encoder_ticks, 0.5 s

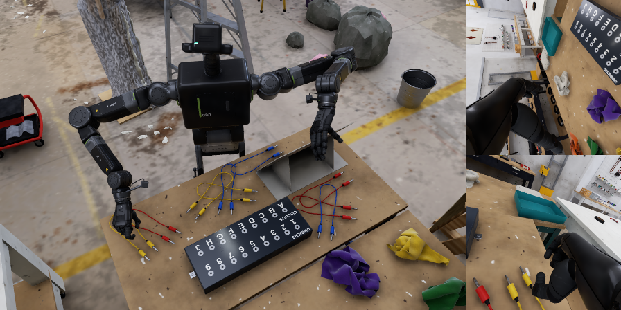R joints 39 78 -63 113 26 -33 78, 468 -348 131, 26 22 -94, 96 -15 23, 16, tips 17 25 106, 17 69 108, 6 43 75, -10 40 66, -22 39 60. L joints 55 106 -26 131 94 -54 -32, 367 385 445, 57 42 -70, -59 81 0, 96, tips 15 12 123, 21 -106 124, 4 -106 125, -13 -107 122, -28 -104 102. Torso joints 381. Base. Camera 1126 19 1365, -64 3 -77, 7 100 -3
2492,2936,1333,3335,2344,1675,2937,16,17,25,106,17,69,108,6,43,75,-10,40,66,-22,39,60,2673,3257,1747,3537,3116,1432,1687,96,15,12,123,21,-106,124,4,-106,125,-13,-107,122,-28,-104,102,381,0,0,2048

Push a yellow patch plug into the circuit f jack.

2420,2853,1353,3273,2225,1587,3229,16,17,25,106,17,69,107,6,43,75,-10,40,66,-21,39,60,2674,3258,1744,3538,3115,1435,1688,96,15,12,123,21,-106,124,4,-106,125,-13,-107,122,-28,-104,102,382,0,0,2048
